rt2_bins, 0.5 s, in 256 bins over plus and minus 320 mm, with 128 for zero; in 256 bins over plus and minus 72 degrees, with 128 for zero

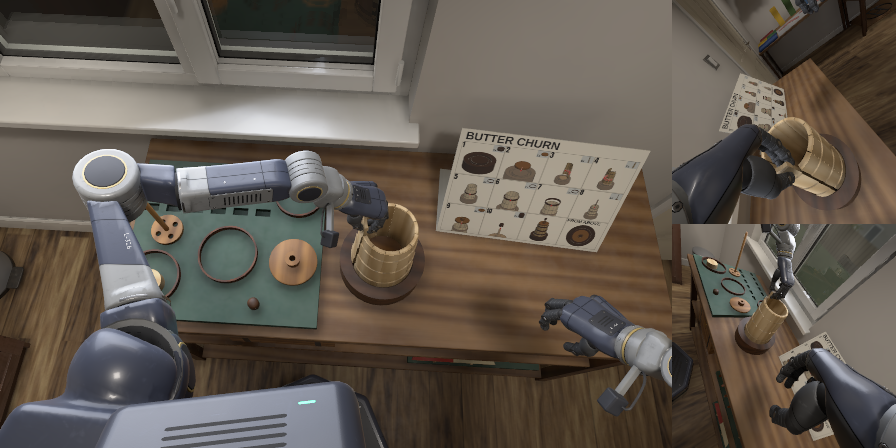R 404 -341 352, 0 0 -100, 57 82 0, 32, tips 15 23 124, 24 70 126, 6 70 125, -10 40 66, -22 38 59. L 499 51 275, -1 1 -100, -50 87 1, 4, tips 15 -37 125, 24 -56 126, 7 -57 125, -10 -42 56, -22 -41 51. Base. Camera 123 -34 1195, 36 14 -92, 38 -93 0

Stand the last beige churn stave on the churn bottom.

0 128 128 128 128 128 128 171 128 128 128 128 128 128 128 128 128 128 128 128 128 128 128 128 128 124 127 128 128 255 128 128 128 128 128 128 128 128 128 128 128 128 128 128 128 128 128 128
